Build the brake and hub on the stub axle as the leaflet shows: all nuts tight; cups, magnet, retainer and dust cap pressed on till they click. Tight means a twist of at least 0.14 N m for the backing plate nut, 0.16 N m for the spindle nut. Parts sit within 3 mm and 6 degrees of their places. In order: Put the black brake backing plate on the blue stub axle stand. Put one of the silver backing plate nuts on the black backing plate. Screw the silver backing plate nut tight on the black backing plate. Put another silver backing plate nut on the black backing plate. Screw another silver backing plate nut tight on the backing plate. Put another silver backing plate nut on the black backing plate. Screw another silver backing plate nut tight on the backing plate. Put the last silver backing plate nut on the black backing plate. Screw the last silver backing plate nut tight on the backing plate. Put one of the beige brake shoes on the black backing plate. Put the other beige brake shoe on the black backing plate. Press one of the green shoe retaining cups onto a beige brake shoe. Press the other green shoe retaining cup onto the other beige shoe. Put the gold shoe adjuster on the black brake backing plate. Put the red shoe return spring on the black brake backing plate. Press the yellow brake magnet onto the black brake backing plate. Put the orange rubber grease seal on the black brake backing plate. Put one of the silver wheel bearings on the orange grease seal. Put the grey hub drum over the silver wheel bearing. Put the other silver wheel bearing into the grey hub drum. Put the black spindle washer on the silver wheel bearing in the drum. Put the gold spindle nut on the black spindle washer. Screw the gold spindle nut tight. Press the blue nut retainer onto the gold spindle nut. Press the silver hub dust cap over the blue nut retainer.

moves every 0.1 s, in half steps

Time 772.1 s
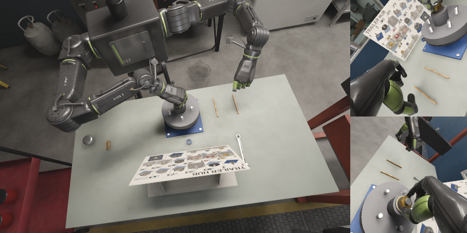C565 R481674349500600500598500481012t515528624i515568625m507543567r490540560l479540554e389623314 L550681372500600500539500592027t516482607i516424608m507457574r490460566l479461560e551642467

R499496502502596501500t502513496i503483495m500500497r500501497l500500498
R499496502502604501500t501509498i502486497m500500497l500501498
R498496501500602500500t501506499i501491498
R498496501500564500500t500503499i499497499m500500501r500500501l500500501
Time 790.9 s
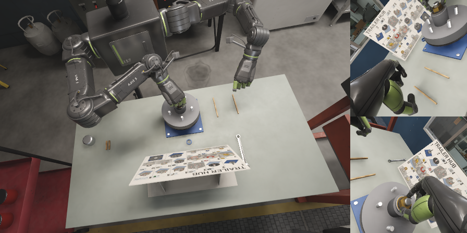C565 R481675349501600500561500420013t518527624i515567625m507543565r490541558l478540553e405624318 L550681372500600500539500592027t516482607i516424608m507457574r490460566l479461560e551642466

R497496503498502501500t498499500i500502500m500500502
R496496501498450501500t499497500i500503500
R496498501498414499500t499494500i500505500m500500502r500500501l500500501
R496498501498400499500t499494500i500505500m500500504r500500503l500500502
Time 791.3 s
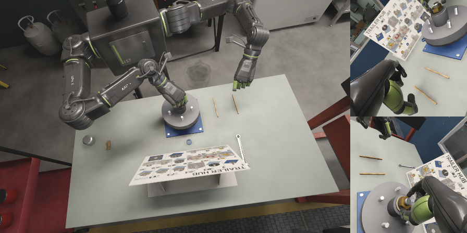C565 R481675349499600500587500451020t516522624i515572625m507543567r490540560l478540554e399624316 L549681372500600500539500592027t516482607i516424608m507457574r490460566l479461560e551643466

R498498501498402499500i500503500m500500505r500500504e433494488
R499498502499408498500m499500505r500500504
R500496500499416498500r500501503l500500502
R500498500499418498500m500500502r500500502
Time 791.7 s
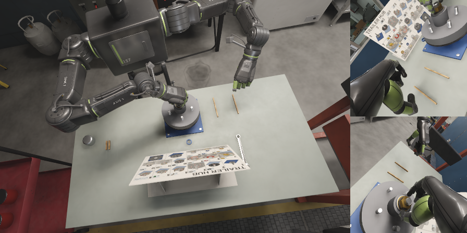C565 R481675349499600499599501516024t516520624i515574625m506543573r490540564l478540557e388624314 L550681372500600500539500592027t516482607i516424608m507457574r490460566l479461560e551642467

R498498499499420498500r500500502
R498498499501422498500l500500502e522552503
R498500499500416500500e540562506
R496502501498406499500l501499502
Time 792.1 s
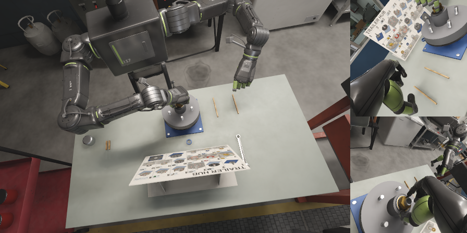C565 R481675349500600500571500571024t516519624i515574625m507543574r490540566l478540559e392633315 L550681372500600500539500592027t516482607i516424608m507457574r490460566l479461560e551643467

R497500503498410499500t499504501i500495500m500501501
R499498504498442499500
R497498503500492500500t499504500i500494500
R496496501500548500500t500503500i500497500
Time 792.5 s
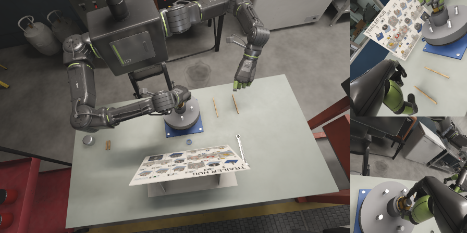C565 R481675350500600500550500587018t515523625i515569626m507544574r490540566l479539560e400637316 L550681372500600500539500592027t516482607i516424608m507457574r490460566l479461560e551643466

R494496498500586500500t501514497i502487497m500500498r500500499l500500499e441466486
R496496499501592498500t501507498i501492498m500500499
R498496501501584498500t502516495i503480494m500500497r500500497l500500498e462448493
R499496502502580499500t503523493i504472490m500500497r500500497l501500497
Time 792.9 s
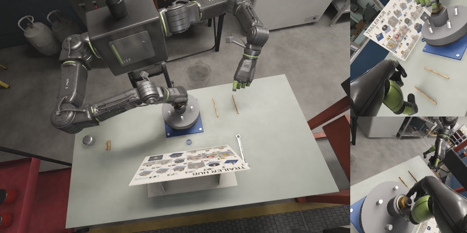C565 R481675349499600500592501539014t515527624i516569626m507544572r490540564l479539558e389629314 L550681372500600500539500592027t516482607i516424608m507457574r490460566l479461560e551642467

R498496501502580499500t503524492i504471489m500500497r500500497e494484498
R498494501501580498500i503473490m500500497r500500497l501501498
R498494501500584500500t503520494i503477492m500500497r500500497l500500498
R498496501502592501500t502521493i504476492m500500497r500500497l500500498
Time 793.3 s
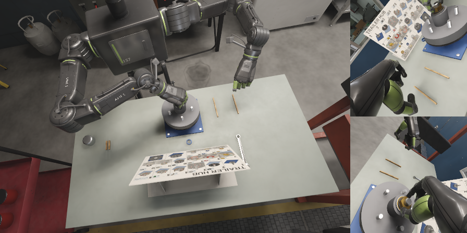C565 R481675349499600500598501478013t516527624i516568625m507544568r490540560l479540555e390626314 L550681372500600500539500592027t516482607i516424608m507457574r490460566l479461560e551641467

R498496501502598501500t500517495i503480494m500500497r500500497l500500498
R497496503502606501500m500500497r500501497l500501498e588492518
R497496503500596500500t500511497i501487496m500500499r500500499l500500499
R498496501500554500500t500503499i501497499m500500501r500500501l500500501
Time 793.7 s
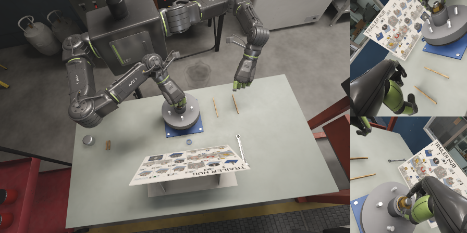C565 R481675349500600500561500421014t515527624i515568625m507544565r491540558l479540553e406625318 L550681372500600500539500592027t516482607i516424608m507457574r490460566l479461560e551642467

Rt500499500i501501500m500500502
Rt501497500i501503500
Rt501495500i500505500m500500502r500500501l500500501
Rt500494500i499505500m500500504r500500502l501499502
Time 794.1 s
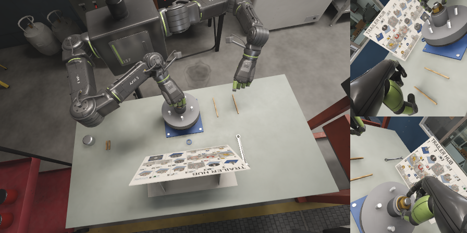C565 R481675349500600500559500419021t516522624i516573625m507544568r491540560l478540554e407625318 L549681372500600500539500592027t516482607i516424608m507457574r490460566l479461560e551642466

Rt500496500i500503500m500500505l501498503
R497498503498486499500i500501500m500500505r500500502
R497498503498448499500r500500502l500500502e456496487
R496498501498414499500
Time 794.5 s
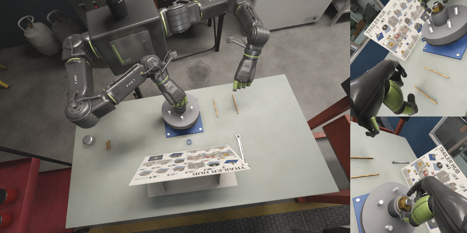C565 R482675349500600500577500437024t515519624i516575625m507544573r491540563l479538557e403624317 L550681372500600500539500592027t516482607i516424608m507457574r490460566l479461560e551642466

R494498500498402499500r500500502l500500501
R496498501498402499500r500500502l500500501e431492487
R498498501499408498500l500500501
R500496500499416498500r499500502
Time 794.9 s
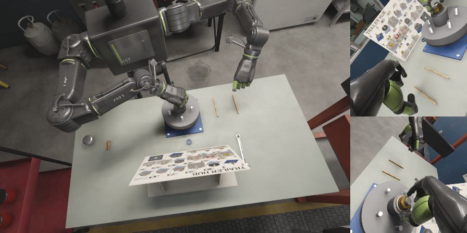C565 R481675349499600499600501502025t515519624i516575625m507544574r491540565l479538559e389623314 L550681372500600500539500592027t516482607i516424608m507457574r490460566l479461560e551641467

R500498500501420498500l500501501
R498498499501422498500
R496500499499422498500e518556501
R496500501498416499500 Le501506498
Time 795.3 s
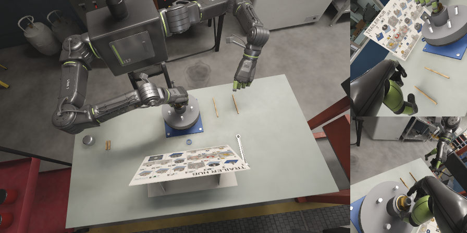C565 R481675349500600500582500557025t516519624i516575625m507544574r490540566l479539559e389630314 L550682372500600500539500592027t516482607i516424608m507457574r490460566l479461560e551643466

R495500503498404501500e561550512
R499494502498410499500t499504500i499496500
R497504503500444500500
R497498503500492500500t500504500i500495500
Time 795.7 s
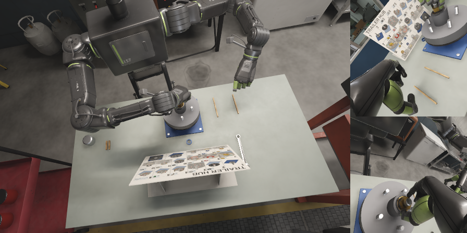C565 R481675350500600500543500590020t515522624i515571625m507544574r490540566l479539559e400637317 L550681372500600500539500592027t516482607i516424608m507457574r490460566l479461560e551642467

R496498501500548500500t500503500i500495500m499500501
R496498499500586500500t500503500e438468485
R496496501501592498500t501510498i502488497m499500500e445444488
R498496501501584498500t503528490i505469488m500500497r500501498l500500498 Le501498498
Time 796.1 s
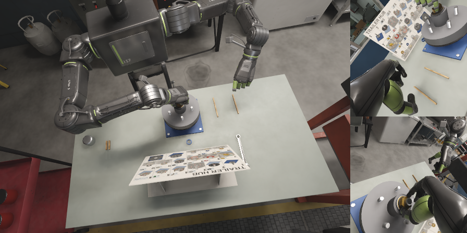C565 R481675350500600500585501552013t515528623i516569625m506544574r490540566l479539559e390631314 L549681372500600500539500592027t516482607i516424608m507457574r490460566l479461560e551643466

R499496502502580499500t505540481i508457478r500500497l501500497e480458498
R498496501502580499500t505535484i506461481m500500497e494494498
R498496499501580498500t505535485i506463483m500500497r500500497l501501497
R498496499500584500500t504528489i505468487m500500497r500500497
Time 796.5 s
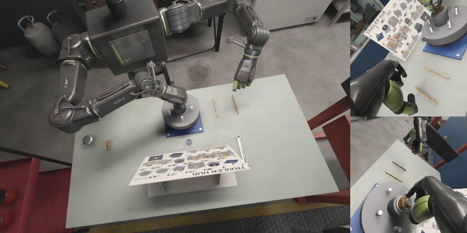C565 R481675349500600500600500495011t515529623i516567625m506544570r490540562l479540556e388627314 L550681372500600500539500592027t516482607i516424608m507457574r490460566l479461560e551642466

R498496501502592501500t504525491i504472489m500500497l500500498
R498496501502598501500t502516495i502480494m500500497r500501497l500500498
R498498501502604501500t502511497i498485496m500500497l500500498
R499498504502596501500t503506499i496490497m500500499r500500499e592490526
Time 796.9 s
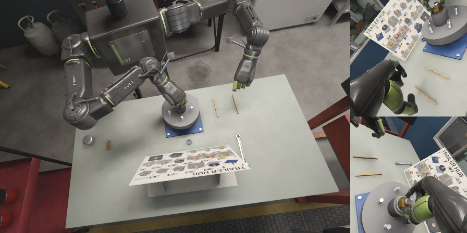C565 R481675349500600501570500429013t515528624i516567625m506544566r490541559l478540553e401626316 L550681372500600500539500592027t516482607i516424608m507457574r490460566l479461560e551642466

R496498501500556500500t500502499i502497499m500500501r500499501l500500501 Le500500500
R496498501498502499500t500500499i505501500m500500502
R496498501498450499500t500498499i503503500
R494500500498414501500t500494500i502505500m500500502r500500501l500500501
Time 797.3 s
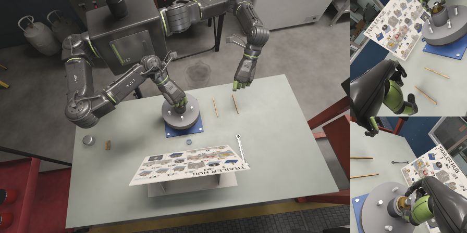C565 R481675349500600500577500436017t514525623i521570626m506544568r490540560l478540554e403624317 L550681372500600500539500592027t516482607i516424608m507457574r490460566l479461560e551642466

R496498501498400499500t500492501i498507500m500500504r500500502l501499502
R497498503499400498500i498507500m500500505l501499504e432496490
R499496504499408498500t501498501i496503500m500500504r500500502
R499496502499416498500i496498500r500500502
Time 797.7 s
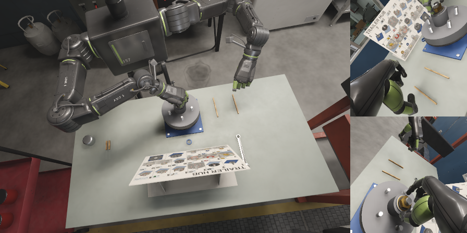C565 R481675349499600499600501501027t514518624i518577626m506544573r490540563l479539558e389624314 L550681372500600500539500592027t516482607i516424608m507457574r490460566l479461560e551642467

R500496500501420498500m500500501r500500502l500500502
R498496499501420498500m500500501r500500502
R498498499499420498500i499499500r500500502e522554503
R498500501498416499500e539566508 Le502498501
